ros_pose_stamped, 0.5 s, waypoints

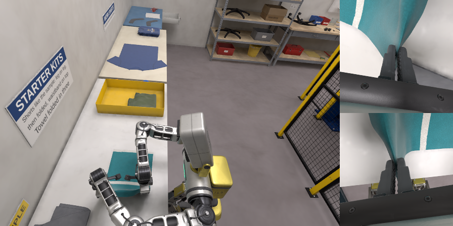R 319 20 961, 1 -10 -100, 16 -98 10, 6. L 528 41 958, 0 -9 -100, -14 99 -9, 6. Base. Camera 295 496 2010, -9 -72 -68, -99 3 11
right_pose: {position: {x: 0.3192, y: 0.0200, z: 0.9606}, orientation: {x: 0.996, y: 0.079, z: 0.001, w: 0.049}}
right_gripper: {position: 0.0059}
left_pose: {position: {x: 0.5277, y: 0.0413, z: 0.9584}, orientation: {x: 0.071, y: -0.996, z: 0.046, w: 0.006}}
left_gripper: {position: 0.0059}
base: {forward: 0.0000, left: 0.0000, turn_left: 0.000}

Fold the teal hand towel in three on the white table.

right_pose: {position: {x: 0.3238, y: -0.0278, z: 1.0115}, orientation: {x: 0.987, y: 0.143, z: 0.003, w: 0.066}}
right_gripper: {position: 0.0073}
left_pose: {position: {x: 0.5241, y: 0.0246, z: 1.0087}, orientation: {x: 0.139, y: -0.988, z: 0.061, w: 0.001}}
left_gripper: {position: 0.0072}
base: {forward: -0.0002, left: 0.0000, turn_left: 0.001}
